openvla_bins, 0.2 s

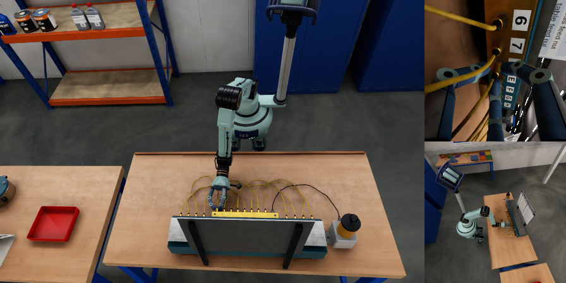R 27 314 1354, -15 91 -39, -58 -40 -71, 19, tips 0 -17 146, 15 9 147, -15 9 146. Base. Camera 1310, -10 -62 -78

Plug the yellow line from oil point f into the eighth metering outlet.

129 124 132 114 124 124 34 128 128 128 128 128 128 128 128 128 128 128 128
